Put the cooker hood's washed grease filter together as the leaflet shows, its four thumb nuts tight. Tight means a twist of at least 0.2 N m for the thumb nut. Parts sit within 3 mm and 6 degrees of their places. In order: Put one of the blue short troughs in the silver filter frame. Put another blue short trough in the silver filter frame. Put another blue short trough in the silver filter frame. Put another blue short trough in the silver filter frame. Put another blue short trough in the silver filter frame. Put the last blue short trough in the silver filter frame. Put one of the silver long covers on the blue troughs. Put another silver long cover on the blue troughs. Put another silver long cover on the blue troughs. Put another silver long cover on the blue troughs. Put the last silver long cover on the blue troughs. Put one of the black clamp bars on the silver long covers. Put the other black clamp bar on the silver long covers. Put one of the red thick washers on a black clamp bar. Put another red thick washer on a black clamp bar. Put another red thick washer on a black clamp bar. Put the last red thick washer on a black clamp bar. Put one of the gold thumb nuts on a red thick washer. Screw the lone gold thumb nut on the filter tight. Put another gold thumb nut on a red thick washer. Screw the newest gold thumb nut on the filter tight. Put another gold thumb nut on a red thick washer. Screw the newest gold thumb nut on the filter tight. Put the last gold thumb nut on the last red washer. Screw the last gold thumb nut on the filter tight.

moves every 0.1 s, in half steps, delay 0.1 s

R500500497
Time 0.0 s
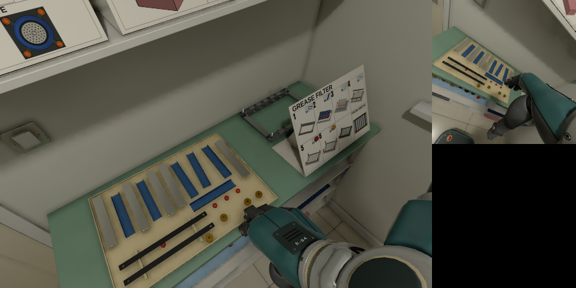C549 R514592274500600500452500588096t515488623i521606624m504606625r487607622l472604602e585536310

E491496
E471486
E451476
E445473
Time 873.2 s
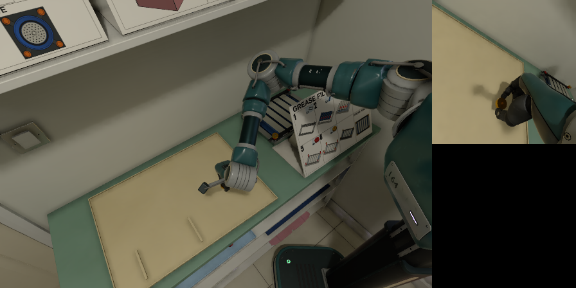C549 R495676360500600500464500593012t515527624i516564625m506545563r490542556l478542551e532593402

R512490588500494500500
R512494590500494500500
R512496588500494500500
R510496590502494500500
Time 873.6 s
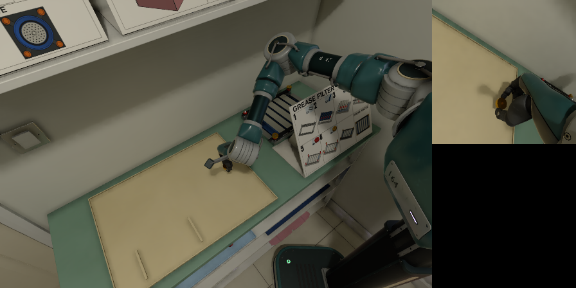C549 R497675379500600500460500592012t515527624i516564625m506545563r490542556l478542551e545587415

R510494592502494500500
R512492594500494500500
R512490594500494500500t502510497r500501500
R512490592500494502500
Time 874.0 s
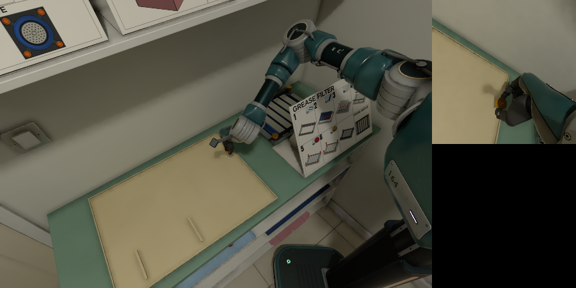C549 R499674399501600500456500590012t515527624i516564625m506545563r490542556l478542551e560583424

R512490590500494502500
R515492588500494500500
R519494586502492500500
R527498584502490500500
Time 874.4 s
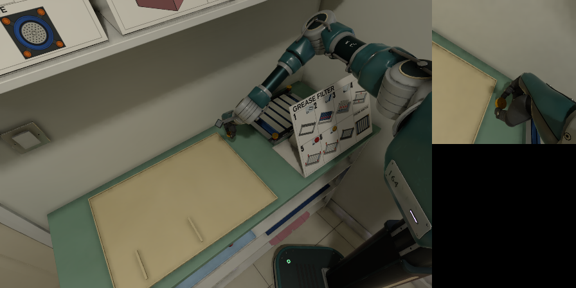C549 R502672419501600500451501587012t517528624i516564625m506545563r490543556l478542551e575579429

R535500583500488502500
R537500583500486502500
R537502583500486500500
R537502581500488500500
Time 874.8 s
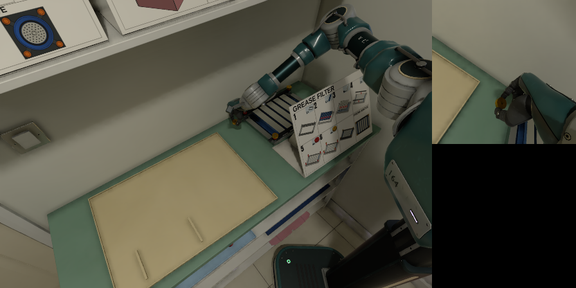C549 R509673437500600500443500582012t517528624i516564625m506545563r490543556l478542551e589577431

R537502579500488500500
R539502579500486502500
R539502579502486502500t499510498
R531500559502490500500
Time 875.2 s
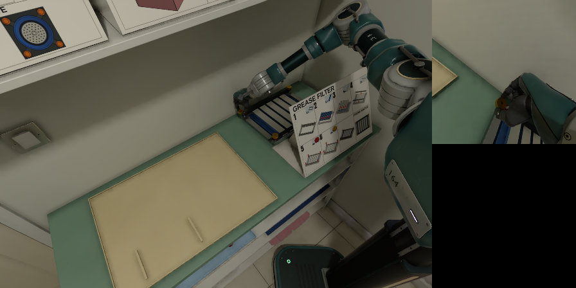C549 R517674455500600500435501576011t517528624i516564625m506545563r490543556l478542551e598575431

R519500536500494500500
R508500514
R504498502
hold
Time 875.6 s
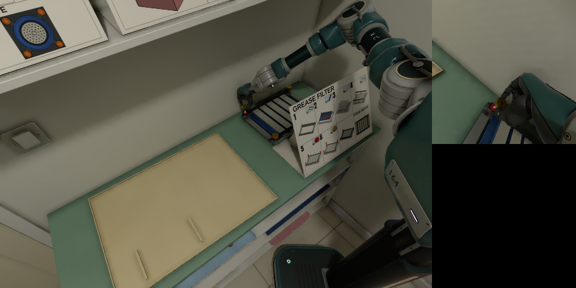C549 R520674462500600500432500574012t516528624i516564625m506545563r490543556l478542551e601574431

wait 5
R500498496
hold
hold
R502498498
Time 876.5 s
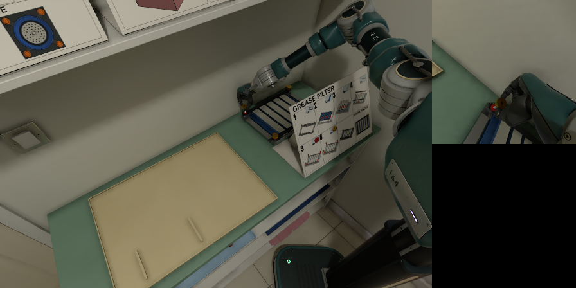C549 R520674462500600500432500574012t516528624i516564625m506545563r490543556l478542551e601574431

R504502500
R508506500
R508510500
R508512500
R506512500
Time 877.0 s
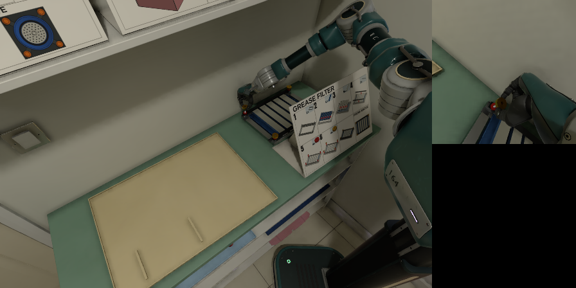C549 R521676462500600500432500574012t516528624i516564625m506545563r490543556l478542551e601574431

R504510498
R502506498
R502504498
hold
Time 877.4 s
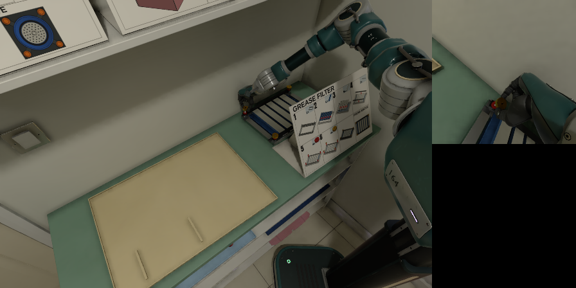C549 R521678463500600500432500574012t516528624i516564625m506545563r490543556l478542551e599574431

R502500498
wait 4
R500498496
hold
R500500496
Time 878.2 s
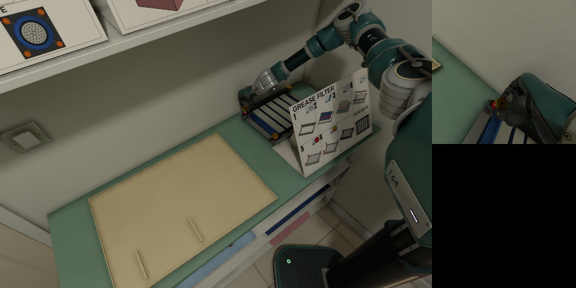C549 R521679463500600500432500574012t516528624i516564625m506545563r490543556l478542551e599574431

R502500496
R502502496
R502502496
R502504498
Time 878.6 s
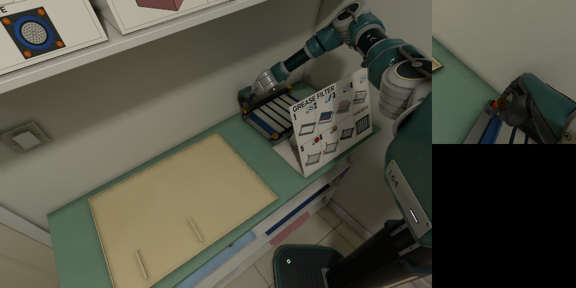C549 R521679462500600500432500574012t516528624i516564625m506545563r490543556l478542551e599575431

hold
R502502498
R502502496
R502504496
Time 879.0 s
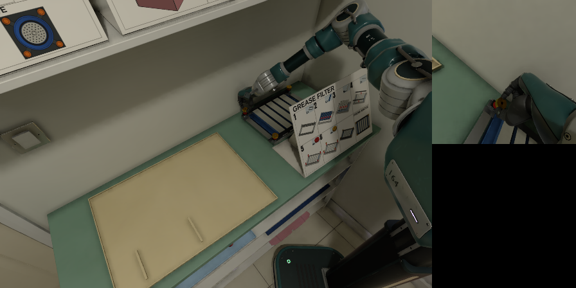C549 R521680463500600500432500574009t516530624i516562624m506545563r490543556l478542551e598575431

R502504498
R500502498
R502502498t500509497i501491498
R502502498
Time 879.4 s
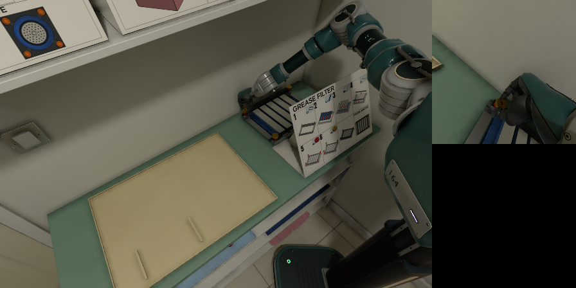C549 R521681462500600500432500574009t516529624i516562624m506545563r490543556l478542551e597575431

R502502498
R502504498
R502498498
hold
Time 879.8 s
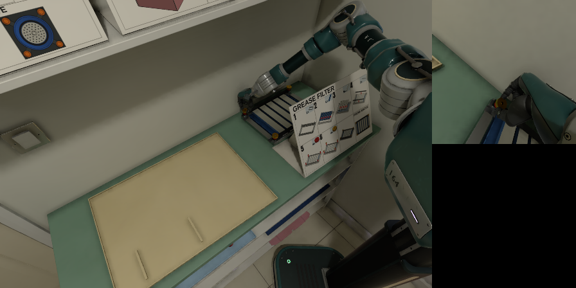C549 R521681462500600500432500574009t515529623i516562625m506545563r490543556l478542551e596575431

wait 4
Rt501510497i501490497
Rt500501499i500500499m500500502r500500501l500500501
Rt500495500i500505500r500499502l500499502
Rt497496500i504504500m500500503r500499503
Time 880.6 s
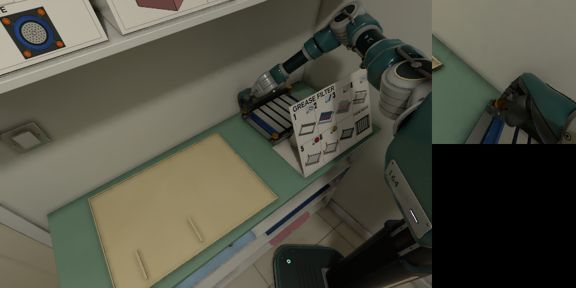C549 R521681462500600500432500574010t515528623i516563624m507545563r490543556l478542552e597575431

Rt491499500i509501500m500500503l500499502
Rt487504500i513496500r500500502
Rt487507500i512494500l501500502
Rt494508500i506493500m500500501r500500502
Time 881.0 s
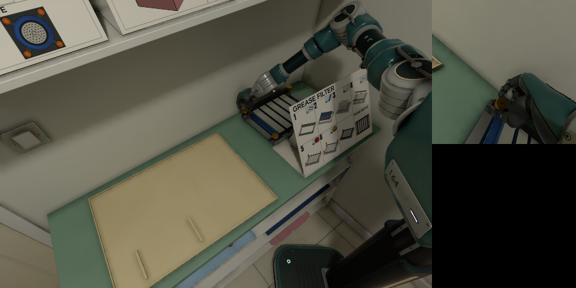C549 R521681462500600500432500574011t505528623i527563625m507545567r490542559l478541554e597575431

Rt502509500i499491499m500500501
Rt508511499i494489497
Rt509511499i493489497m500500501
Rt510507499i494492497l500500501
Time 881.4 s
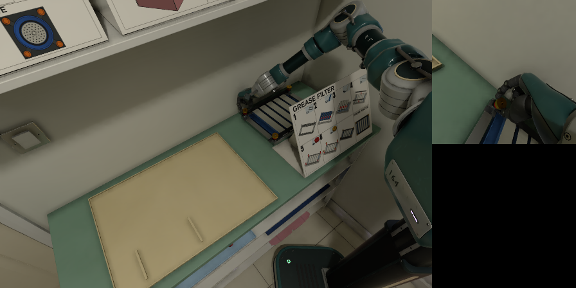C549 R521681462500600500432500574001t502534624i529557625m506545568r490542561l479541555e597575431

Ri494492497
Rt511507498i494492496m500500501
Rt511508497i494492496r500500501
Rt512509497i494491496
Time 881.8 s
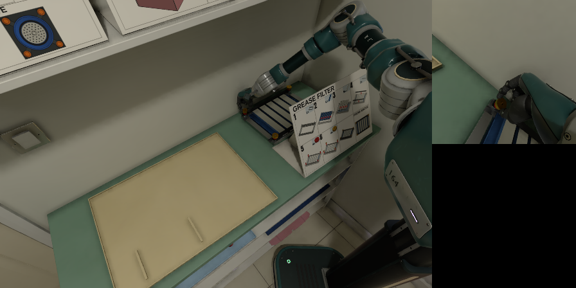C549 R521681462500600500432500574005t505531624i525559625m506544569r490542561l479541556e597575431

Rt512510497i494491496
Rt511511497i495490496
hold
Rt507513496i499488496
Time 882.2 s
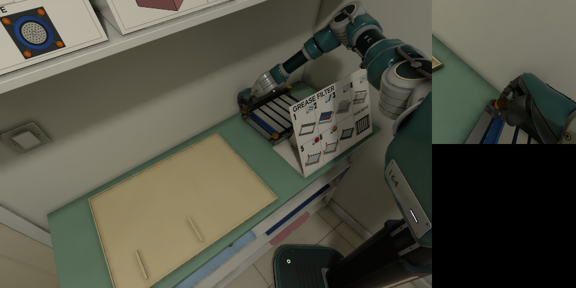C549 R521681463500600500432500574010t513528624i518563625m506544569r490542562l479541556e597575431

Rt503499499i498501500
R502498496t502496499i498504500
Rt500497500i500503500
Rt494499500i506501500
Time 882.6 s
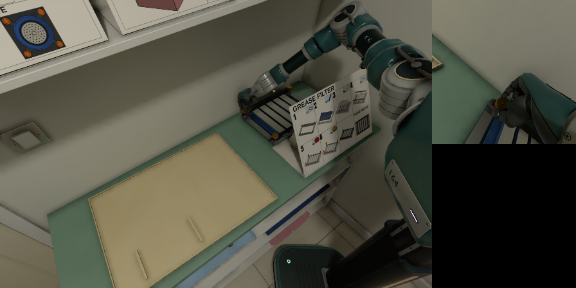C549 R521681462500600500432500574014t517526623i515565625m507545569r490542562l479541556e597575431

Rt487503500i512497500
Rt485507500i514494500
Rt489508500i509492499
Rt498509500i502492499
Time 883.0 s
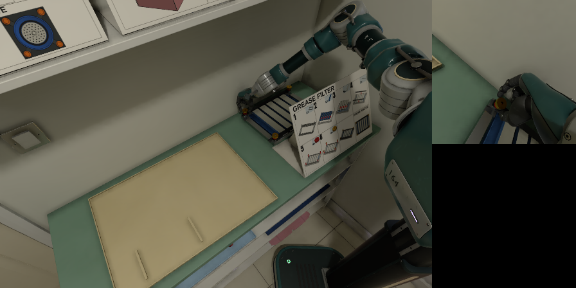C549 R521681462500600500432500574009t502529624i529562625m506545569r490542562l479541556e597575431

Rt506510499i496490498
Rt509511499i493489497
Rt510507499i494491497
Rt510507499
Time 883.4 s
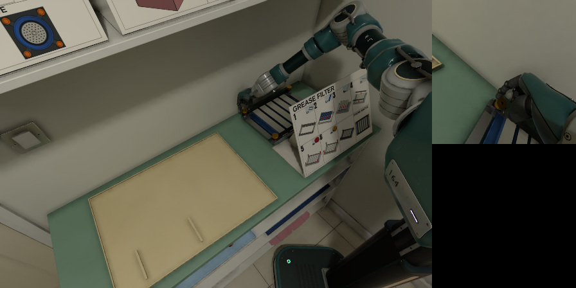C549 R521681462500600500432500574002t502534624i528558625m506545569r490542562l479541556e597575431

Rt511507498i495492496
Rt511508498i494492496
Rt512508497i493491496
Rt512509497i494491496
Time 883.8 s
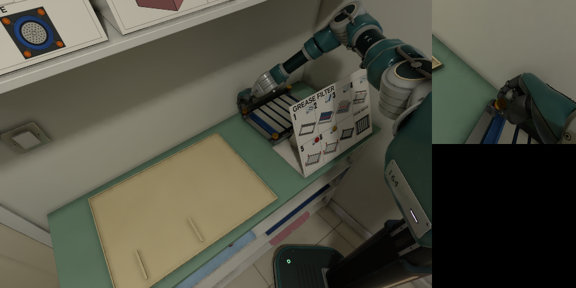C549 R521681462500600500432500574006t505531624i524560625m506545569r490542562l479541556e597575431

Rt512511497i495489496
Rt511512496i496489496
Rt509513496
Rt504501499i498500499
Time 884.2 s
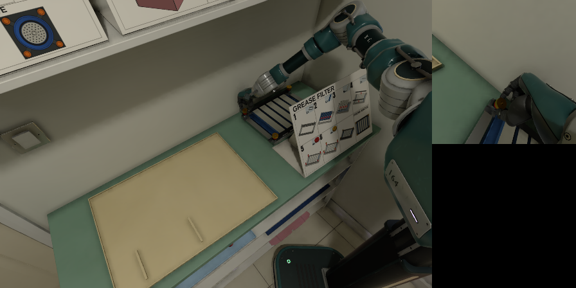C549 R521681462500600500432500574011t514528624i516563625m507545569r490542562l479541556e597575431

Rt502498499i499503499
Rt501497499
Rt496498500i503501500
Rt490501500i510498500
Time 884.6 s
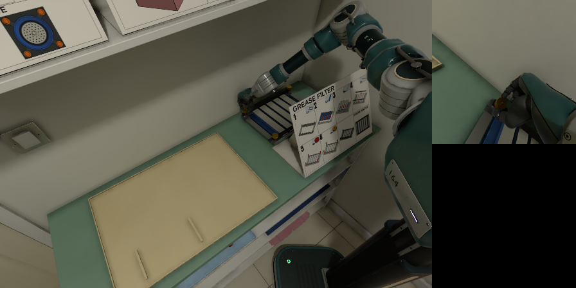C549 R521681462500600500432500574015t516525623i515566624m507545569r490542562l479541556e597575431

Rt485505500i514495500
R502500498t487508500i513493500
Rt494508500i505492500
Rt503510499i498490498
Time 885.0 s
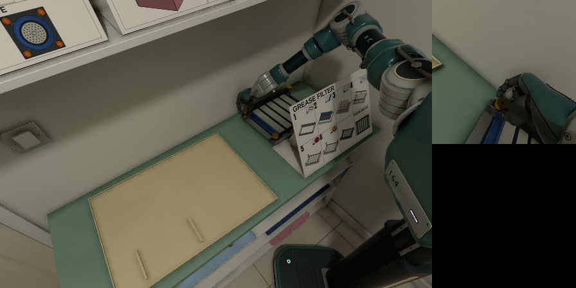C549 R521681462500600500432500574007t501530624i531561625m506545569r490542562l479541556e597575431

Rt509511499i493488497
Rt511508499
Ri494491497
Rt510508499i494491496
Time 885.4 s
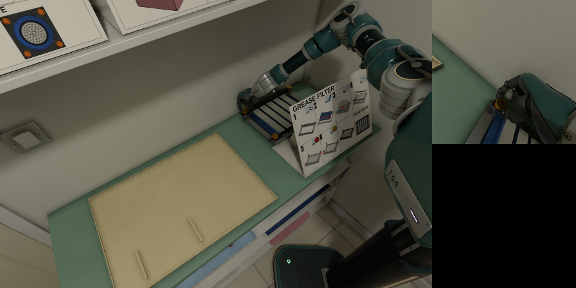C549 R521681462500600500432500574003t503533624i529558625m506545569r490542562l479541556e597575431

Rt511508498i494491496
Rt511508498i493491496
Rt512509497i493491496
Rt513510497i494490496
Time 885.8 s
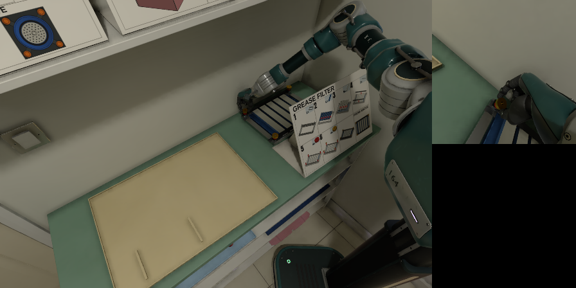C549 R521681462500600500432500574007t506530624i524561626m506545569r490542562l479541556e597575431

Rt512512496i495489495
Rt510513496i497488496
Rt505502499i497499499
Rt503499499i499501499
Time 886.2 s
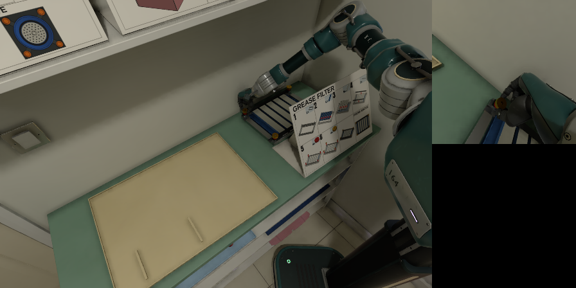C549 R521681463500600500432500574011t515528624i516564625m507545569r490542562l479541556e597575431

Rt501497499i499502499
Rt499498500i501501500
Rt493500500i507500500
Rt487504500i513496500
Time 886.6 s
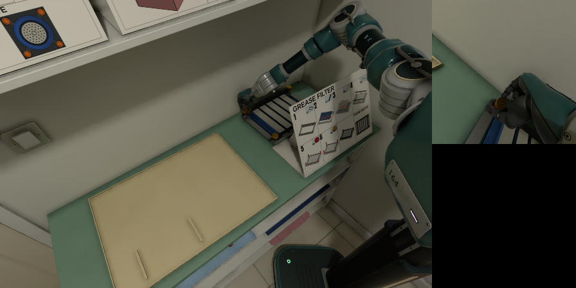C549 R521681462500600500432500574016t515525623i516567625m507545569r490542562l479541556e597575431

Rt485507500i514493500
Rt491508500i508492500
Rt500509500i501491499
Rt507511499i495489497
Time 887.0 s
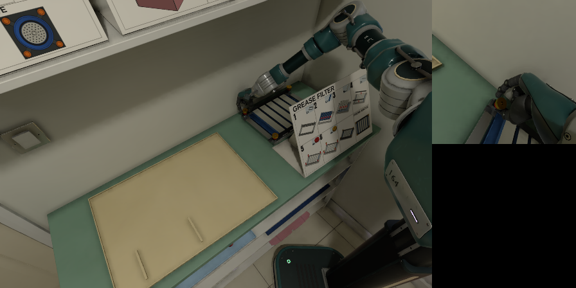C549 R521681462500600500432500574005t500532624i530559625m506545569r490542562l479541556e597575431

Rt509511498i493489496
Rt510508499i494491497
Rt510507499i494492497
Rt511507499
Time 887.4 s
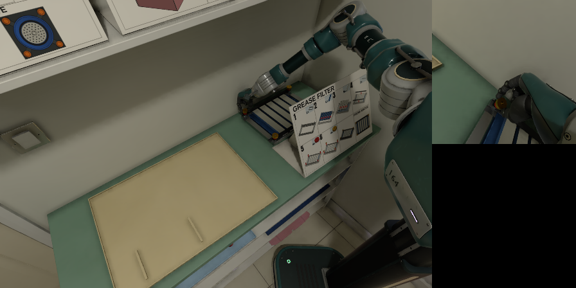C549 R521681462500600500432500574003t503533624i528558625m506545569r490542562l479541556e597575431

Rt512508498i494491496
Rt512509497i494491496
Rt512510497i493491496
Rt511511496i494489495
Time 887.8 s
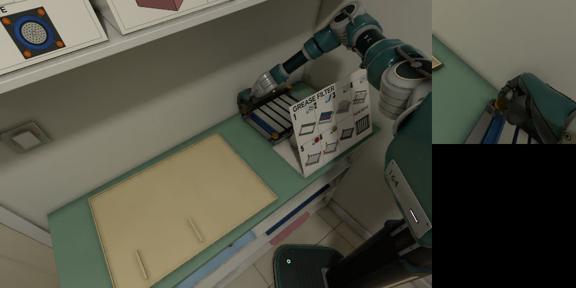C549 R521681462500600500432500574008t509530624i523561626m506545569r490542562l479541556e597575431

Ri496489496
Rt507513496
Rt502500499i498500499
Rt502497500i499503500
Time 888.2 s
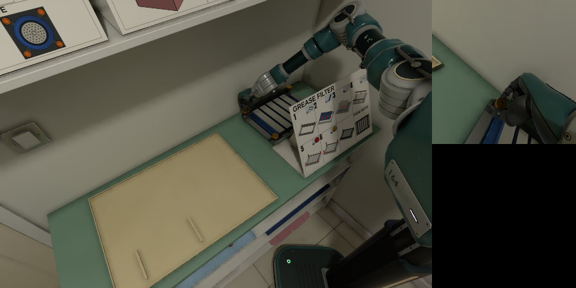C549 R521682463500600500432500574010t516528624i516563625m507545569r490542562l479541556e597575431

Rt500496499i499503499
Rt495498500i505502500
Rt488502500i511498500
Rt485506500i514494500
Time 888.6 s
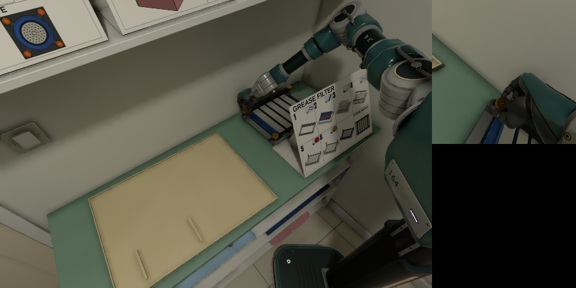C549 R521681462500600500432500574016t513525624i518566625m507545569r490542562l479541556e597575431

Rt489508500i511492500
Rt496509500i503492499
Rt505510499i497490498
Rt509511499i494489497
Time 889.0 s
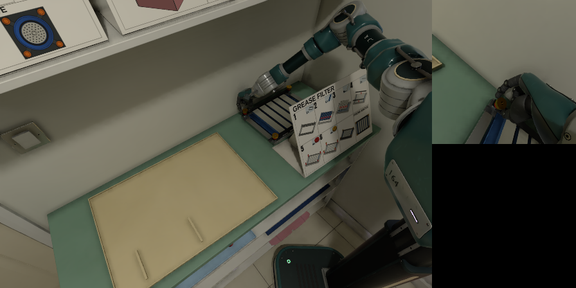C549 R521681462500600500432500574003t501533624i530558625m506545569r490542562l479541556e597575431

Rt510507499i494491497
Rt510507499
Ri494492497
Rt511508498i494492496
